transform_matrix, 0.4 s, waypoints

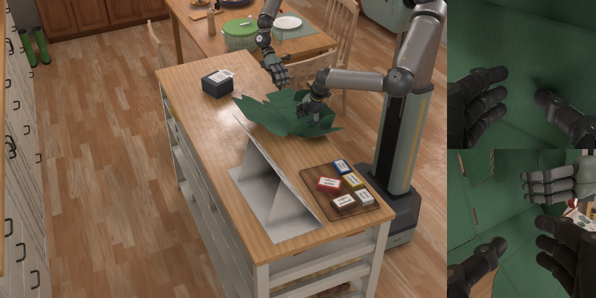R 497 -132 121, -1 80 -60, -1 60 80, 30, tips 0 -25 145, 23 23 147, 0 23 147, -23 23 147. L 454 38 28, 7 -36 -93, -17 91 -37, 28, tips 0 23 144, 23 -23 147, 0 -23 147, -23 -23 147. Base. Camera 1318 1542 1259, -23 -74 -63, -93 35 -7
right matrix: -1.000 -0.007 -0.007 0.497 -0.010 0.597 0.802 -0.132 -0.001 0.802 -0.597 0.121; gripper: 0.030; thumb: 0.000 -0.025 0.145; index: 0.023 0.023 0.147; middle: 0.000 0.023 0.147; ring: -0.023 0.023 0.147
left matrix: -0.984 -0.166 0.070 0.454 -0.180 0.915 -0.361 0.038 -0.004 -0.368 -0.930 0.028; gripper: 0.028; thumb: 0.000 0.023 0.144; index: 0.023 -0.023 0.147; middle: 0.000 -0.023 0.147; ring: -0.023 -0.023 0.147
base: 0.000 0.000 0.000

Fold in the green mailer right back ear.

right matrix: -1.000 -0.004 -0.010 0.569 -0.011 0.573 0.820 -0.184 0.003 0.820 -0.573 0.092; thumb: 0.000 -0.024 0.145; index: 0.023 0.022 0.147; middle: 0.000 0.022 0.147; ring: -0.023 0.022 0.147
left matrix: -0.984 -0.168 0.064 0.452 -0.180 0.913 -0.366 0.040 0.003 -0.372 -0.928 0.018; gripper: 0.045; thumb: 0.000 0.039 0.148
